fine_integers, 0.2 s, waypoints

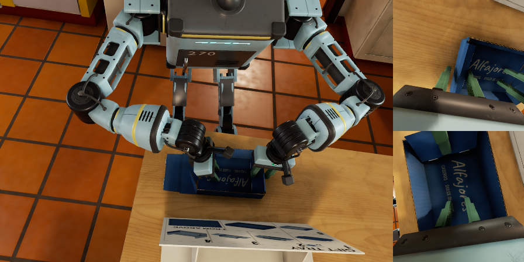R 505 -26 17, 5 43 -90, 99 -10 1, 30. L 519 114 32, -1 -13 -99, -10 -99 13, 36. Base. Camera 982 -192 942, -56 11 -82, 6 99 9
50535,-2586,1665,-20852,-18839,-4749,2984,51943,11354,3169,30089,-1472,-103,3579,0,0,0

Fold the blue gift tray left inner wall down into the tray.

50444,-2587,470,-20907,-18874,-4586,3000,52046,11353,2798,30516,-1489,-136,3428,-10,13,0
